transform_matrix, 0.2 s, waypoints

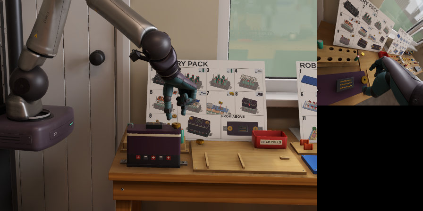R 513 18 147, 0 0 -100, 46 89 0, 35, tips 15 13 124, 15 81 126, 6 44 74, -10 41 66, -21 39 59. Base. Camera 734 -1326 475, -20 96 -22, 98 20 1
matrix: -0.888 0.461 0.001 0.513 0.461 0.888 0.003 0.018 0.001 0.003 -1.000 0.147; gripper: 0.035; thumb: 0.015 0.013 0.124; index: 0.015 0.081 0.126; middle: 0.006 0.044 0.074; ring: -0.010 0.041 0.066; little: -0.021 0.039 0.059
base: 0.000 0.000 0.000

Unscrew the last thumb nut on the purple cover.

matrix: -0.880 0.475 0.001 0.512 0.475 0.880 0.005 0.015 0.002 0.005 -1.000 0.147; thumb: 0.015 0.012 0.124; little: -0.021 0.040 0.059
